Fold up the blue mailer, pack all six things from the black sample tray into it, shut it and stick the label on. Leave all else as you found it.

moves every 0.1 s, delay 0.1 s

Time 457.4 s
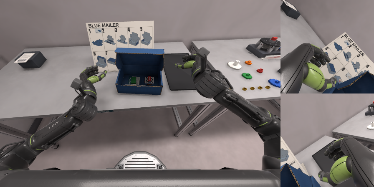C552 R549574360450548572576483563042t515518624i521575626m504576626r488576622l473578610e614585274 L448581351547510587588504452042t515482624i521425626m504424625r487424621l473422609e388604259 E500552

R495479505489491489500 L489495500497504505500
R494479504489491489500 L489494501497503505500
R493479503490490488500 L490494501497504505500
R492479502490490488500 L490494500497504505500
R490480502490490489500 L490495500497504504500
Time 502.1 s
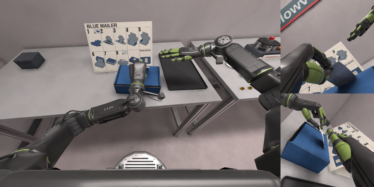C552 R545590369457590507411456515028t556604574i527641601m505653602r482645597l460620588e607563294 L501585362504547588497588453000t515459624i523449625m507449625r490457556l478458550e425606291 E500552

R494506502500498498500t501500500 L498506493e497501498
R494507501500498498500 L499506493
R495507501500498498500 L499506494
R495507501500498498500t499500500 L500507495
R495508501500498498500 L500506495
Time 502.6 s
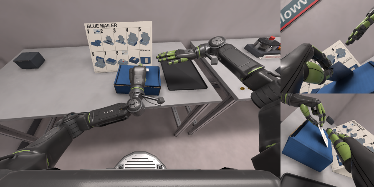C552 R543595371460592505409460511029t557603574i527641601m505653602r482645597l460621588e603564297 L501589359504547588497588453000t515459624i523449625m507449625r490457556l478458550e424607289 E500552

R495508501500498498500t498501500 L499506495
R496508501500498498500 L498507496
R496507502500498498500 L499508497
R496506502500498498500t499500500 L499508497t502488496i499508497m498508496
R496506501500498498500 L499507497
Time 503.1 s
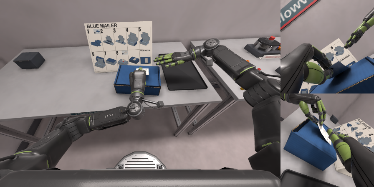C552 R541600372463593503407463508028t556604574i527641601m505653602r482645597l460621588e599565300 L501594357504547588497588453000t515459624i523449625m507449625r490457556l478458550e424609287 E500552

R497505501e494497505 L499505497
R497504500500499499500t501500500 L500504498t502487495m500506496
R498501500500499499500
hold
hold
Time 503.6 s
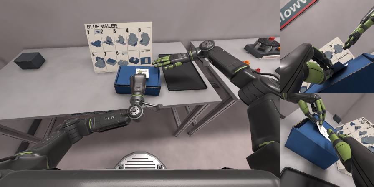C552 R540604373466594502406465505028t556604574i527641601m505653602r482645597l460621588e597565302 L501598356504547588497588453000t515460624i524449625m506449624r490457556l478458550e423611285 E500552

Rt501500500
hold
hold
Rt499500500 L499499499
hold
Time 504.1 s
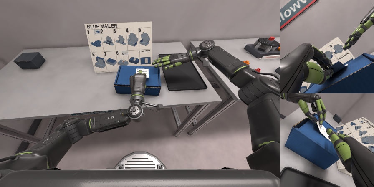C552 R540604373466594502406466505029t557603574i527641601m505653602r482645597l460621588e596565302 L501597356504547588497588453000t515460624i524449625m506449624r490457556l478458550e424611285 E500552

R498499499
L498499499
Rt498501500
Rt500500501
Rt501500500
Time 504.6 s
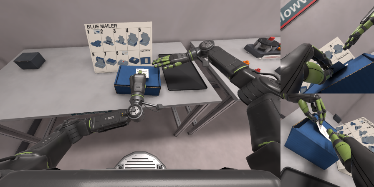C552 R540604373466594502406466505028t555604574i527641601m505653602r482645597l460621588e596565302 L501598356504547588497588453000t516460624i524449625m506449624r490457556l478458550e423611285 E500552

Rt501500500 Le501505502
R497499499
R495499499t499500500l500502497
R491499501
R489503501
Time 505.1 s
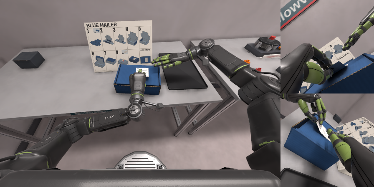C552 R538602373466594502406466505028t556604574i527641601m505653602r482645597l461621588e596565303 L500596356504547588497588453000t516460624i524449625m506449624r490457556l478458550e423610286 E500552

R487505500
R485505500
R485505500
R485505500
R485505500
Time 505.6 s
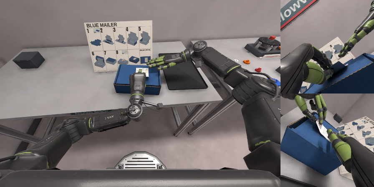C552 R532606374466594502406466506028t556604574i527641601m505653602r482645597l461621588e593566304 L500596356504547588497588453000t516460624i524449625m506449624r490457556l478458550e423610286 E500552

R485506500
R486507500
R487507500
R491505499
R494504499
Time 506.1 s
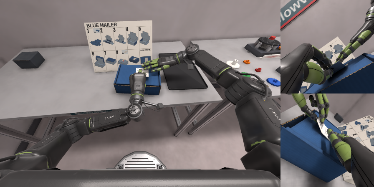C552 R524610374466594502406466505028t556604574i527641600m505653602r482645597l461621588e588569306 L500596356504547588497588453000t516460624i524449625m506449624r490457556l478458550e423610286 E500552

R496502499
R498500499
hold
hold
hold
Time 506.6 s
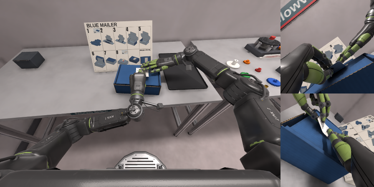C552 R524611374466594502406466505028t556604574i527641600m505653602r482645597l461621588e588570306 L500596356504547588497588453000t516460624i524449625m506449624r490457556l478458550e423610286 E500552

R500500499
R500501499
R499502498
R499503498
R499503499
R499502499
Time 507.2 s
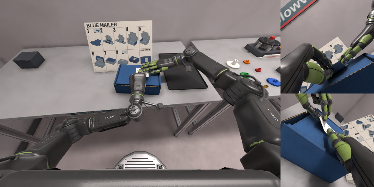C552 R524613374466594502406466505029t556604574i527641600m505653602r482645597l461621587e588570306 L500596356504547588497588453000t516460624i524449625m506449624r490457556l478458550e423610286 E500552

R499501499
R500501499i500502497
R500502499i500502496
R499503499
R499504499i500502496
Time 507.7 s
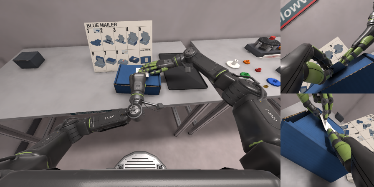C552 R524614374465594502406465505029t556604574i527642598m505654601r482645597l461621587e587571306 L500596356504547588497588453000t516460624i524449625m506449624r490457556l478458550e423610286 E500552

R499504499i500502496
R499505499i500501496e498498502
R499505499m500498502
R499504499i500499499
Ri499498501m499497504r500498502
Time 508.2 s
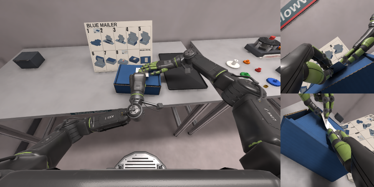C552 R524615375464593502407464505031t556604574i527644594m505656599r482647595l461622587e587571306 L500596357504547588497588453000t516460624i524449625m506449624r490457556l478458550e423610286 E500552

Ri500499500m499498503r500497503
Rm499497504r500497504
Ri500499501m499495506r500497504 Lt501488496i497509496m499506497
Rr500496504
Ri500499502m499494507r500497504
Ri500499502r500496504
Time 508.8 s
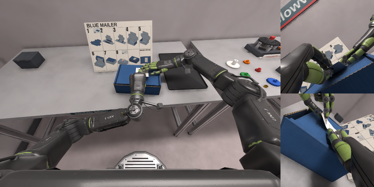C552 R523615375464593503407464505031t556604574i527644594m505655599r482646596l461622587e587571306 L500596357504547588497588453000t515460624i523449625m505449624r490457556l478458550e423610286 E500552

Ri500499502m499494507 Lt501492498i499506498m500503499
Ri500499503m499494507r500497503 Lt500499500i500501500m500501500
Rm499494507r500496504 Lt500502500i500498500m500498500
Lt500504500i500496500m500496500
Ri500498503l499502498 Lt500506500i501490501m500493500r500501501l500501501
